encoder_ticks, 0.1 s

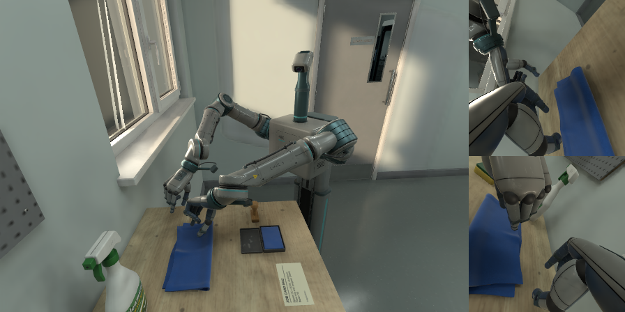R joints 128 15 45 81 -73 -42 53, 685 -29 997, 18 -10 -98, 92 37 13, 22, tips 15 19 122, 15 76 123, 6 36 87, -8 31 78, -18 32 70. L joints 127 25 34 70 13 -50 -97, 686 111 996, 50 -4 -87, 9 100 0, 22, tips 15 -19 122, 15 -75 123, 7 -36 87, -8 -31 78, -18 -32 70. Torso joints 756. Camera 908 641 1497, -54 -73 -42, -79 61 -5
3508,2221,2561,2968,1215,1575,2655,22,15,19,122,15,76,123,6,36,87,-8,31,78,-18,32,70,3496,2336,2432,2850,2201,1476,947,22,15,-19,122,15,-75,123,7,-36,87,-8,-31,78,-18,-32,70,756

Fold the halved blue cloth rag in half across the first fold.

3482,2240,2590,2960,1227,1586,2519,22,15,19,122,16,76,123,6,37,87,-8,31,78,-18,32,70,3481,2350,2466,2863,2206,1420,905,22,15,-19,122,15,-76,123,7,-36,87,-8,-31,77,-17,-32,71,756
